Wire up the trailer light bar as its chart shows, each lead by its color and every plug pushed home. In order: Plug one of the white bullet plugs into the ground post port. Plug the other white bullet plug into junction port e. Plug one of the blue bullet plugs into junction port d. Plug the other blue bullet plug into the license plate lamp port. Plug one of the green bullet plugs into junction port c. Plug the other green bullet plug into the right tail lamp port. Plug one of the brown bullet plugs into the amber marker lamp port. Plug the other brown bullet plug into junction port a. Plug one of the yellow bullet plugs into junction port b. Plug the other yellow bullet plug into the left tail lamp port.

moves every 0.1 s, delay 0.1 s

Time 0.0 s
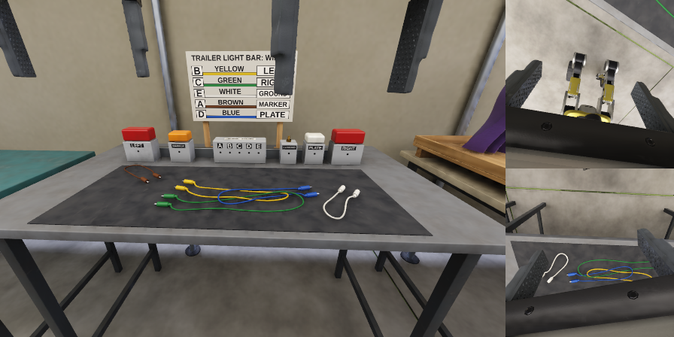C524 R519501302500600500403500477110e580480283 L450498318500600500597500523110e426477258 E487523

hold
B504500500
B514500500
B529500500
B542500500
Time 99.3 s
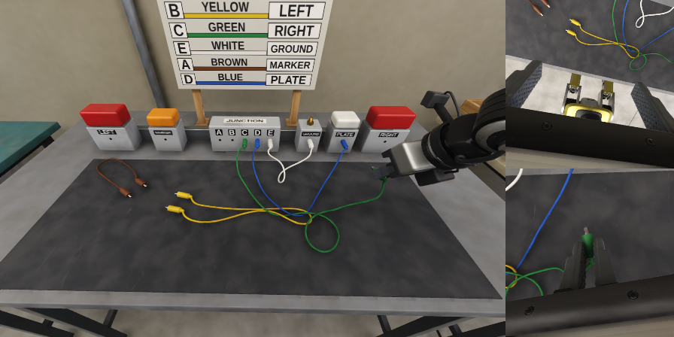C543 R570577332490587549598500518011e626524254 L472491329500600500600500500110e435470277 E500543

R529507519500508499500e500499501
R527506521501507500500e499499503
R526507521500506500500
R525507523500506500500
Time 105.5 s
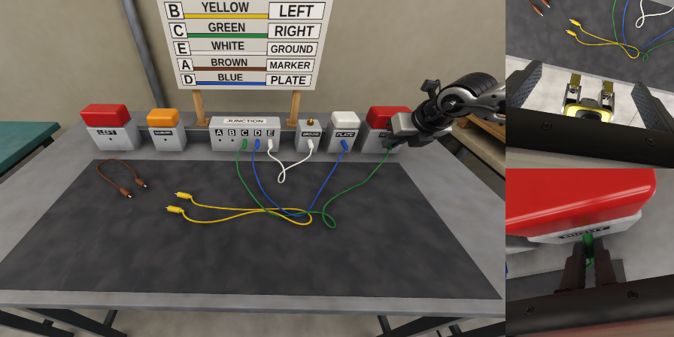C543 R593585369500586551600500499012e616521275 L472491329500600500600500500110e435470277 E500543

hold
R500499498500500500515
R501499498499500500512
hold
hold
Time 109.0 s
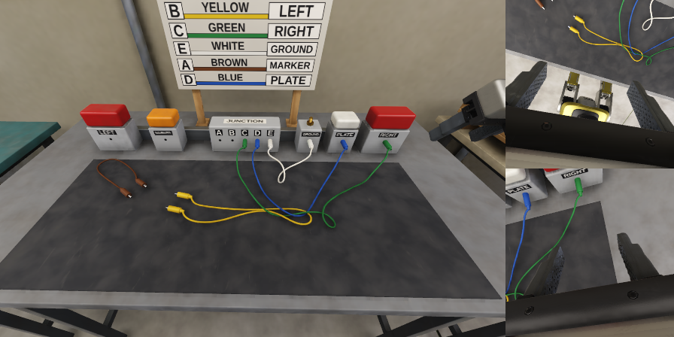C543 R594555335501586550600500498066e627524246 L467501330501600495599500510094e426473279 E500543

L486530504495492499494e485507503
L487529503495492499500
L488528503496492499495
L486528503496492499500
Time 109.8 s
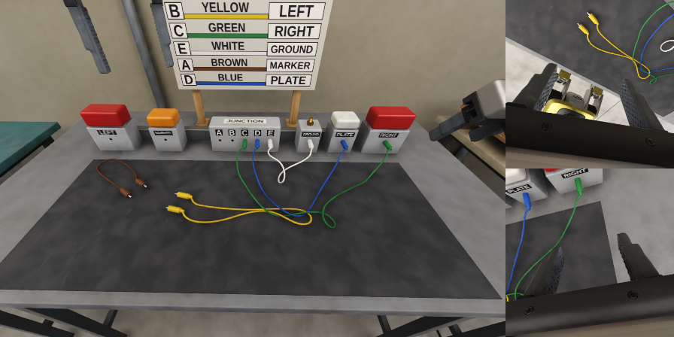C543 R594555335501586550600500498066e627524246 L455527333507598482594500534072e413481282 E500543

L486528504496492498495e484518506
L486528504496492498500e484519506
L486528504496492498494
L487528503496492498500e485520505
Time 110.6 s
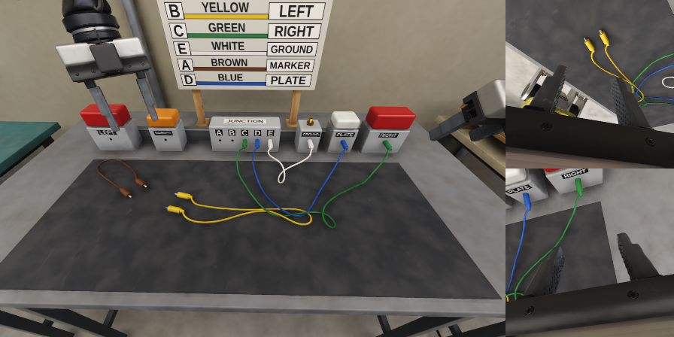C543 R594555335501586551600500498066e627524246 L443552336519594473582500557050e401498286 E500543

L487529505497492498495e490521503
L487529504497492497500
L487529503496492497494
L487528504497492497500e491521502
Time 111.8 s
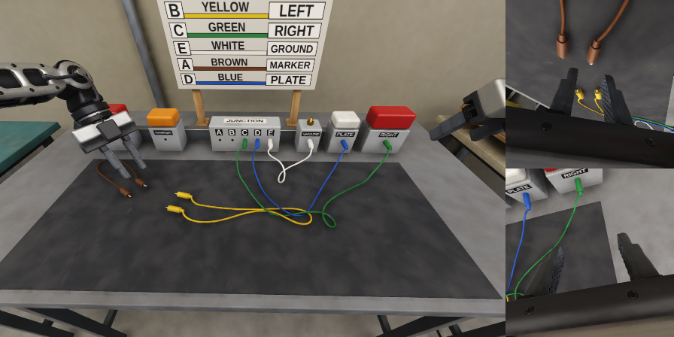C543 R594555335501586550600500498066e627524246 L428586341540587471559500581030e393520288 E500543

hold
L500500500
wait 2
L500501500
L500503500
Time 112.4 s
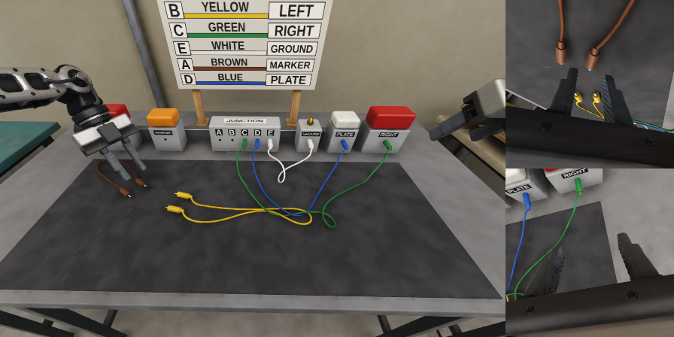C543 R594555335501586550600500498066e627524246 L428587341541587471559500581030e393520288 E500543

L500505500
L500505500499499500497
L500505500
L501506500
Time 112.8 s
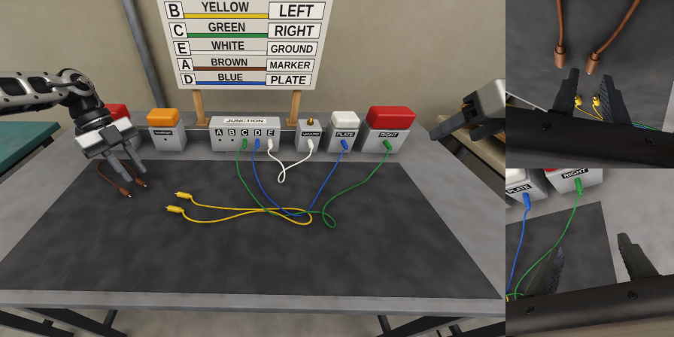C543 R594555335501586550600500498066e627524246 L428589341541586470558501581027e393521289 E500543

L501506500
L501506500
L501506500
L500505500500499500500
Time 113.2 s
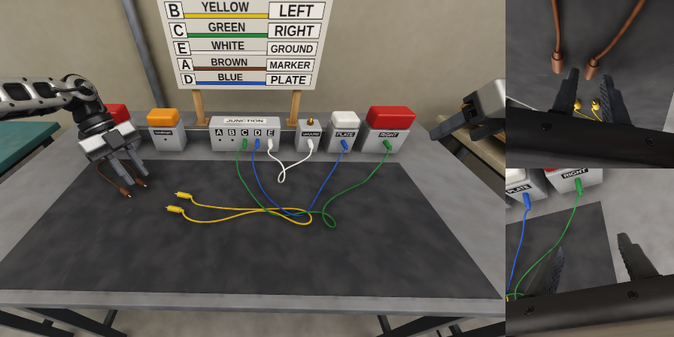C543 R594555335501586550600500498066e627524246 L428592341541586470558501581027e393523289 E500543

L500505500
L500505500
L501504500
hold
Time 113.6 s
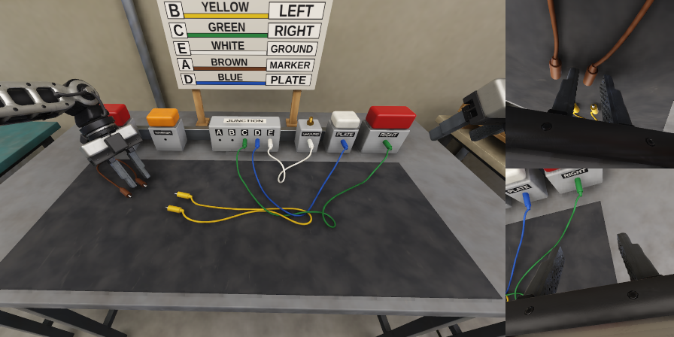C543 R594555335501586550600500498066e627524246 L428594341541586471557500582027e393524289 E500543

L500501500
hold
hold
L500500499501500500473
hold
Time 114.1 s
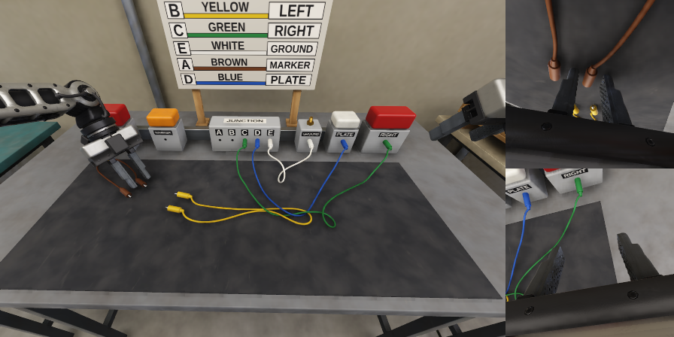C543 R594555335501586550600500498066e627524246 L428594341541587471557500582012e393524289 E500543

hold
hold
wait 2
L500496501500499500500
L501492501500498500500
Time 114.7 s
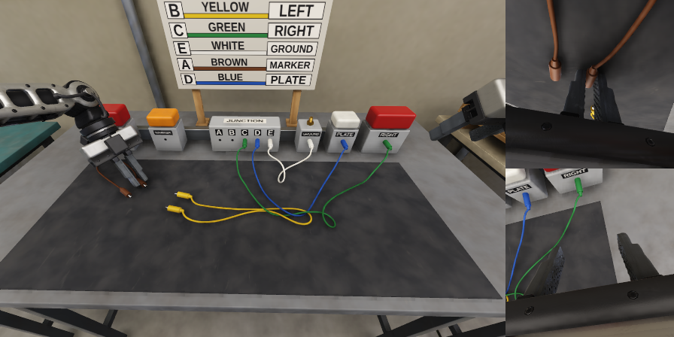C543 R594555335501586550600500498066e627524246 L428593341541587472557500582012e393523289 E500543

L501487501500497500500
L501485502500495500500
L503486502500490500500e495490494
L504489502499486500500
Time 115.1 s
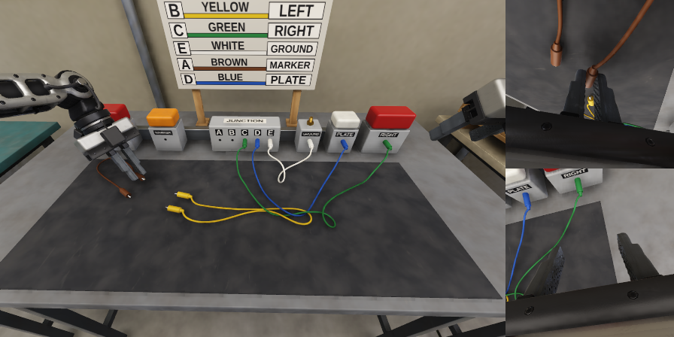C543 R594555335501586550600500498066e627524246 L429588341543587476549500587012e391520287 E500543

L505492501500484500500
L505494502500483500500
L504495502500483499500
L504497502500483499500
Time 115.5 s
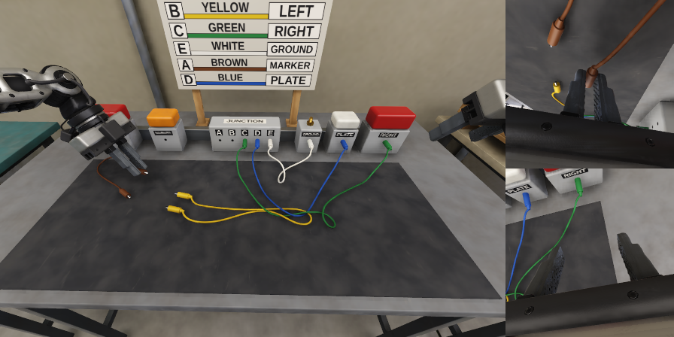C543 R594555335501586550600500498066e627524246 L431585342548586487526500597012e387518282 E500543

L504498503500484500500e491501489
L504498503500484500500e491501488
L503498502500483500500e492500490
L502498502500483500500
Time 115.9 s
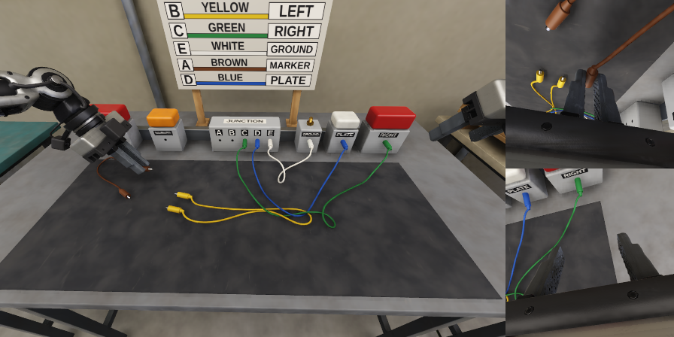C543 R594555335501586550600500498066e627524246 L433584343550586500500500600012e383518277 E500543

L503499503500484500500
L503499503500484500500
L503499502500483500500e493503490
L502498502500483500500
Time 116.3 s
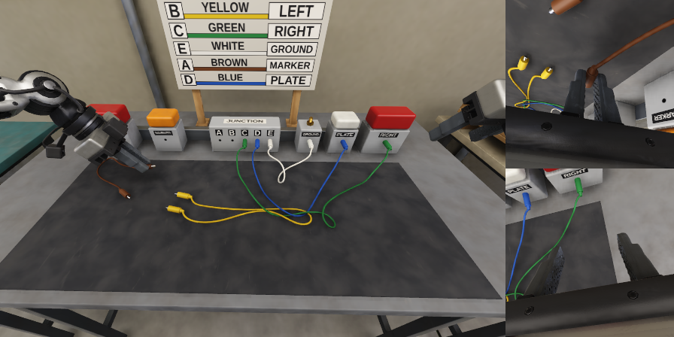C543 R594555335501586550600500498066e627524246 L434583344549587512475500597012e380518273 E500543

L502499502500484500500
L502499503500484500500
L502500502500483500500e496502494
L502500502500483500500
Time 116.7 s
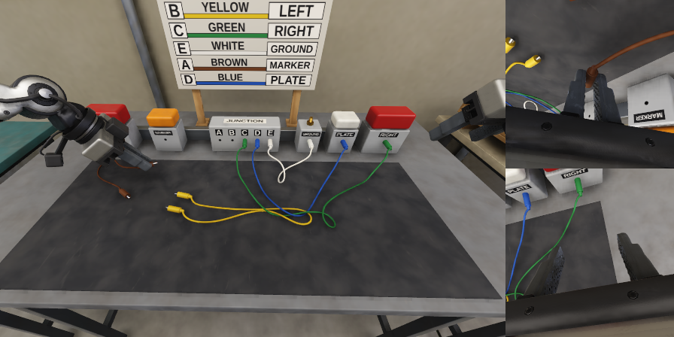C543 R594555335501586550600500498066e627524246 L435583346544586524451500587012e379518270 E500543

L501500502500483500500e497501495
L501500503500483500500e498503497
L501500504500484500500
L500500504500484500500
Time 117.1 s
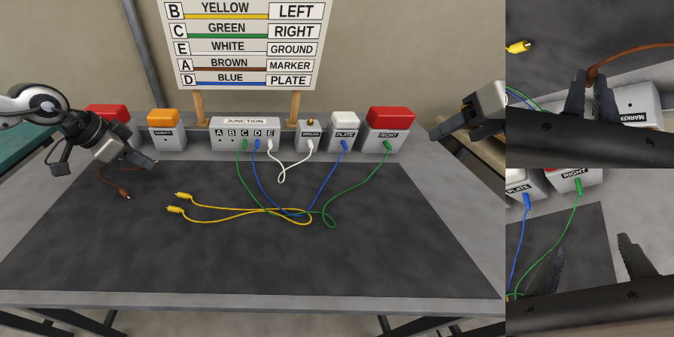C543 R594555335501586550600500498066e627524246 L436583347537586535431500572012e378519269 E500543

L500501504500483500500e500499500
L500501504500483500500e500502501
L500501504500483500500e503500505
L500500505500483500500e504497506
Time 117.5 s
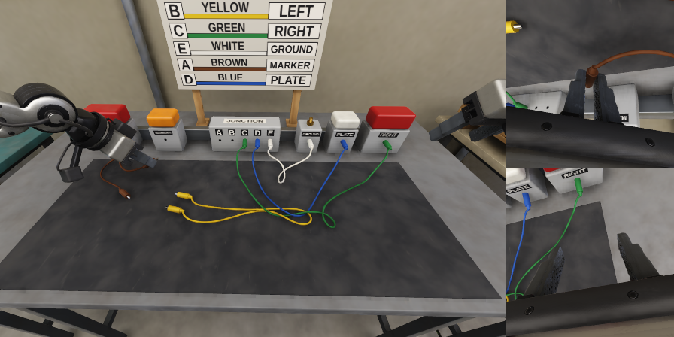C543 R594555335501586550600500498066e627524246 L436583349526586543415500553012e378518270 E500543

L500500506500483500500
L500501506500483500500
L499501506500483500500
L499501507499483500500
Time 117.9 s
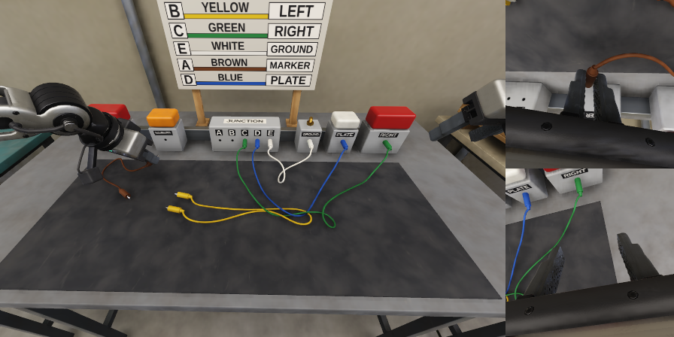C543 R594555335501586550600500498066e627524246 L435584351515586548404500529012e381517273 E500543

L500501508499483500500
L500502511500484500500
L500503517500487500500
L500503521500491500500
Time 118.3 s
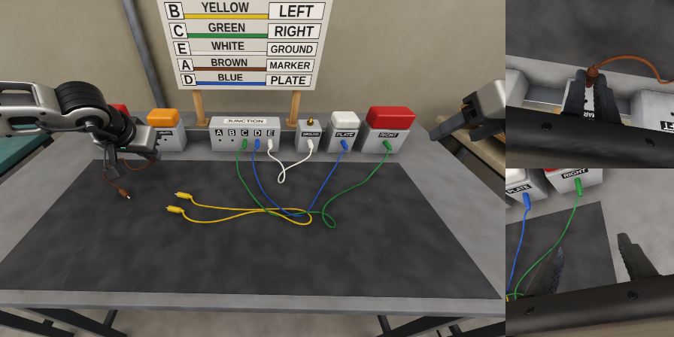C543 R594555335501586550600500498066e627524246 L435585357503587550400500506012e386516280 E500543

L500502521500495500500e513496514
L500502519
L501500515
L501501509
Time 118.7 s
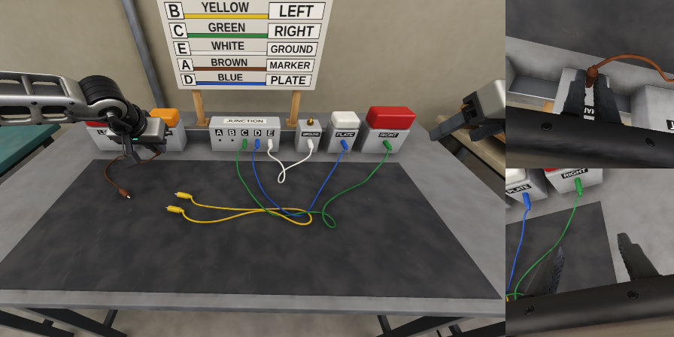C543 R594555335501586550600500498066e627524246 L435585365501587549400500502012e391515285 E500543

L500499505
hold
L500500500
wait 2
L500500501
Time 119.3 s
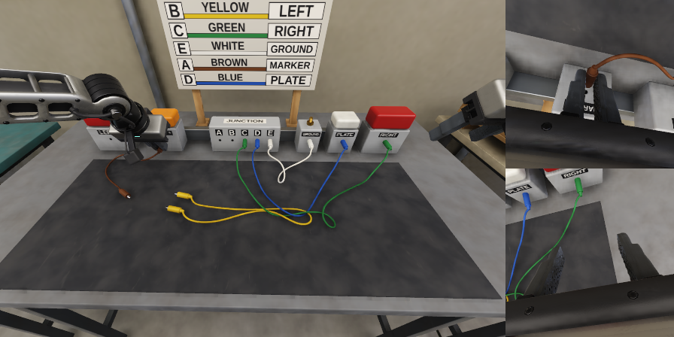C543 R594555335501586550600500498066e627524246 L435585366501587550400500502012e391515286 E500543

L500500503
L500500505
L500501505
L500501505
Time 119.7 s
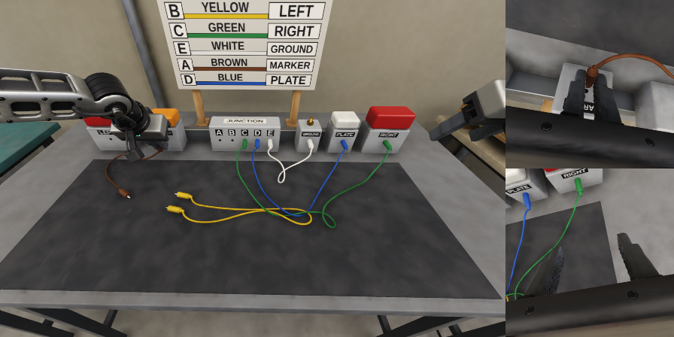C543 R594555335501586550600500498066e627524246 L435585368501587550400500502012e392516287 E500543

L500501505501500500500
L500500504
L499500503
L500500502
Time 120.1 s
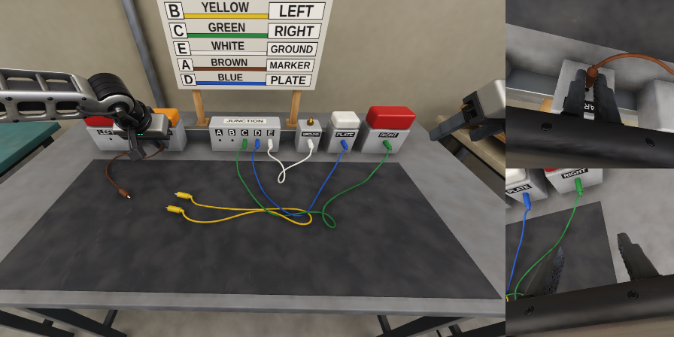C543 R594555335501586550600500498066e627524246 L435586370501586550400500502012e393516287 E500543

L501500501
L501500502
L500500502
L500500502
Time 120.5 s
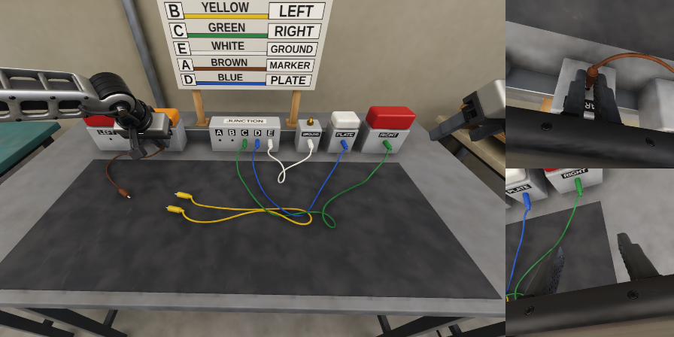C543 R594555335501586550600500498066e627524246 L436586370501587550400500502012e393516288 E500543

L500500503
hold
L500500504
L499500505
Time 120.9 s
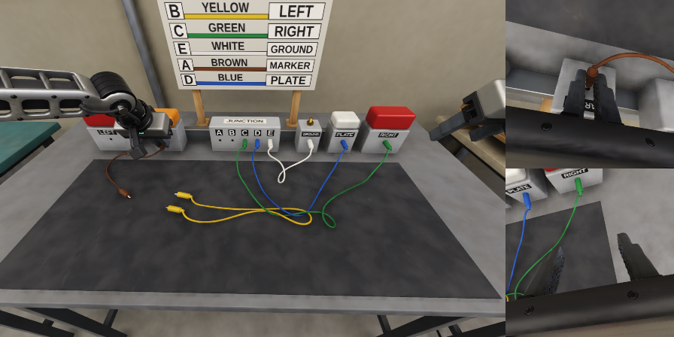C543 R594555335501586551600500498066e627524246 L436586371501587550400500502012e394516288 E500543

L499500506
L499500507
L499500508
hold
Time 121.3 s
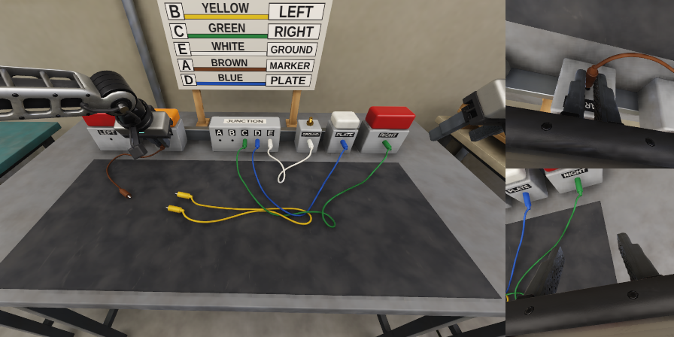C543 R594555335501586551600500498066e627524246 L436586371501587549400500502012e394516289 E500543

L499500509502500500500
L499500510
L499500511
L499500512
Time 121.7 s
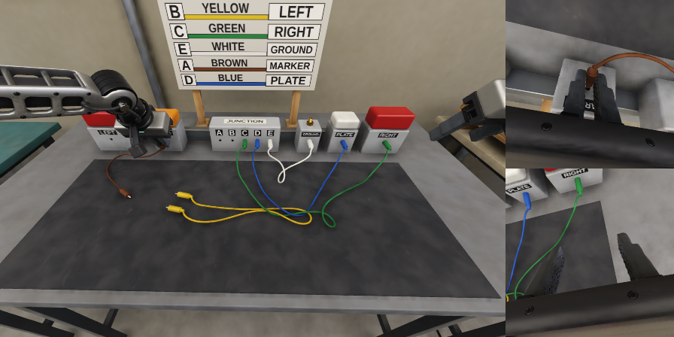C543 R594555336501586551600500498066e627524247 L436586371501588548400500502012e394516290 E500543

hold
L500502502500500500500
hold
hold
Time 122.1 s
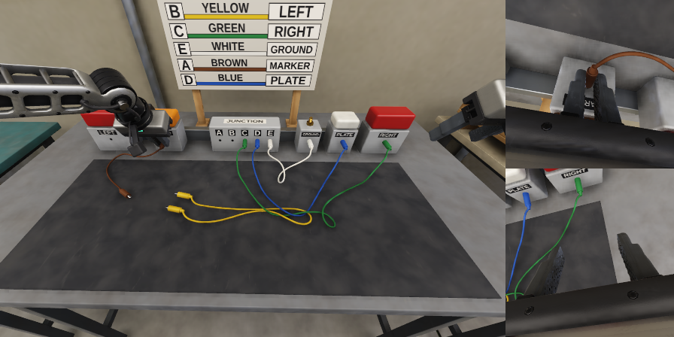C543 R594555335501586550600500498066e627524246 L435585371501588548400500502012e394516289 E500543

hold
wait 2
L501502500
L501501500
hold
